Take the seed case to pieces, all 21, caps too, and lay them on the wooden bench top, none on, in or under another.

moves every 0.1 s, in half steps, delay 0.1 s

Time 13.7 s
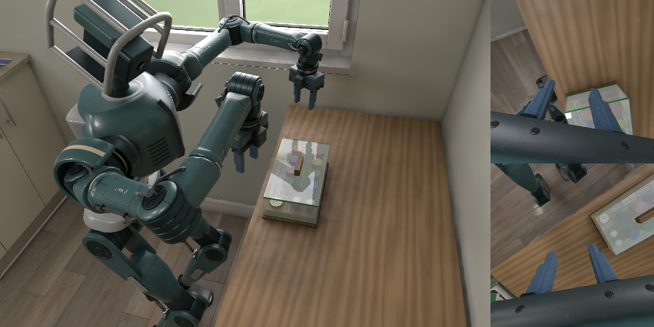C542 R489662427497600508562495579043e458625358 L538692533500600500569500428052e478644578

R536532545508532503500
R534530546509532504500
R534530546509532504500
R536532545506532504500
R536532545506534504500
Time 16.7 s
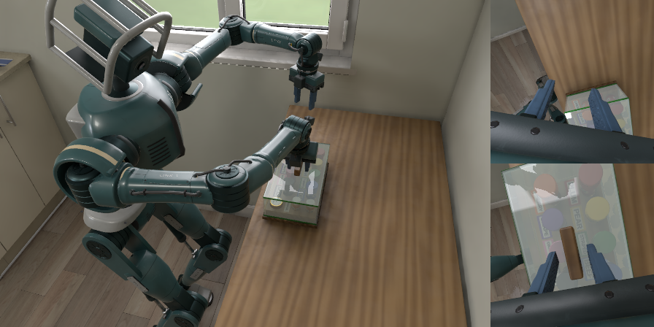C542 R527710472510594533596500472043e479649394 L538692533500600500569500428052e478644578

R500500500500500500460
R500500500500500500460
R500500500500500500462
hold
hold
hold
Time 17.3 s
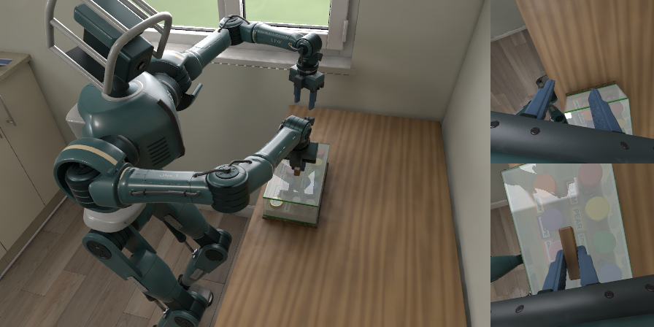C542 R527710472510594533596500472018e479649394 L538692533500600500569500428052e478644578

R500498500
R500484500
R500466500
R501444502
R502428499
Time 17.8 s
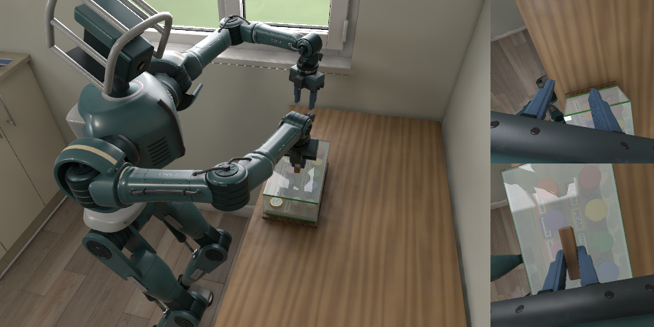C542 R527705472510594532596500472018e479648394 L538693533500600500569500428052e478644578

R502418499
R502416499
R500432500
R500452500
R500474500
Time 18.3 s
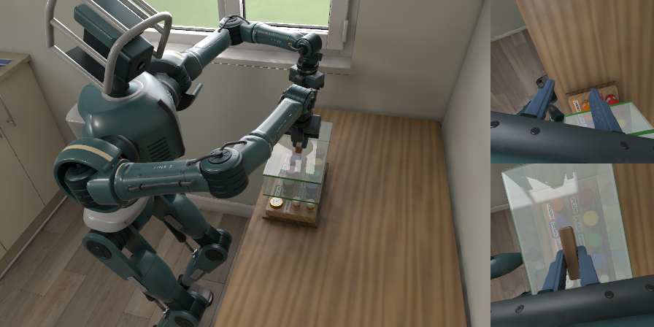C542 R527686472510594533596500472018e478638394 L538692533500600500569500428052e478644578

hold
hold
hold
R504498480
R508498458
R515498430
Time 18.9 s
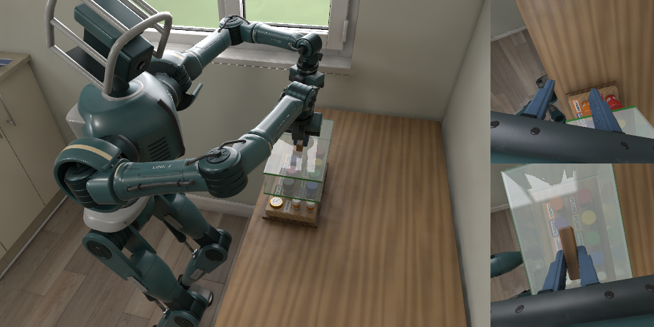C542 R527684470510594533596500472018e477637393 L538693533500600500569500428052e478644578

R519496412
R522496400
R520496401
R520496401
R522496400
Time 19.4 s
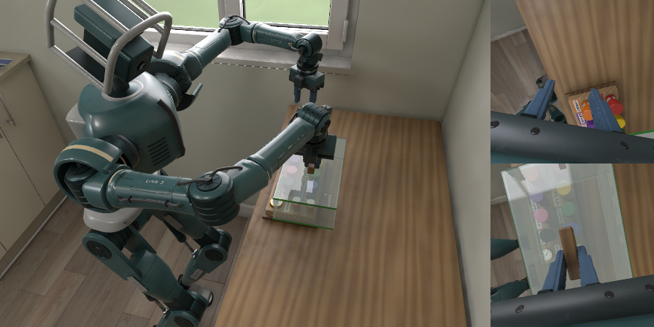C542 R533684444510594533596500472018e473639377 L538693533500600500569500428052e478644578

R523498402
R522498400
R520496401
R520496401
R521496403
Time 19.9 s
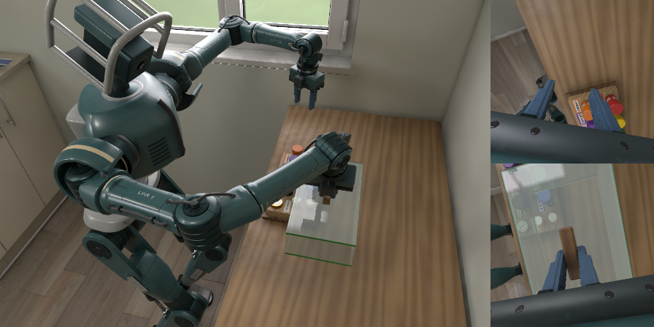C542 R538683416509594533596500473018e468641365 L538693533500600500569500428052e478644578

R523498402
R522504400
R520512405 L498502496
R518534415 L495506485
R514560433 L489512470
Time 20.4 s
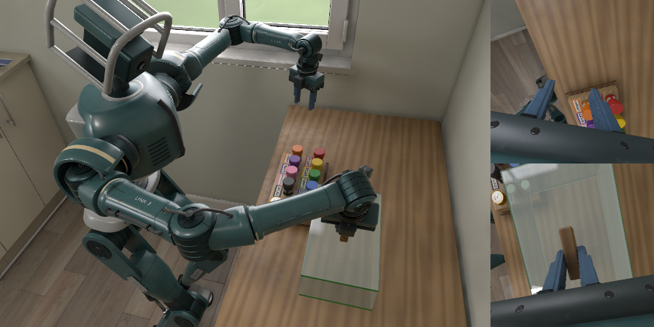C542 R544686389510594533596500472018e466643361 L538693532500600500569500428052e478644578

R508582458 L485518447
R504592480 L480524427
R502584495500500500500 L474528421e530490474
R500570500 L473530419
R498546501 L476530425
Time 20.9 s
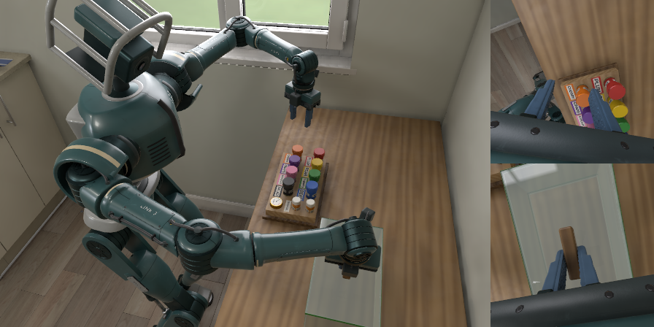C542 R546708381510594533596500472018e466654361 L532699514500600500569500428052e484643573

R498526501 L480536436
R498510501 L487538460
R498510501501500502530 L495534485
L500520496
hold
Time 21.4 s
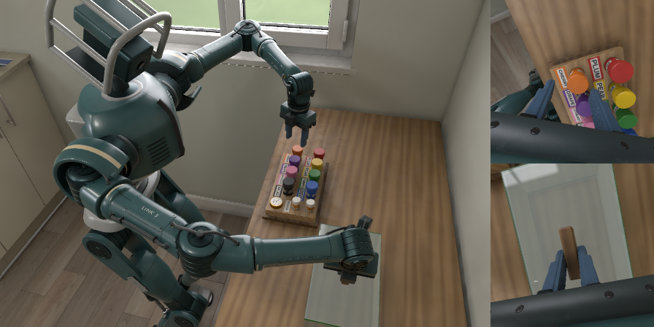C542 R546713381509594533596500472022e466657362 L528708502500600500569500428052e491644567

hold
hold
hold
hold
hold
R500484500 L505514493
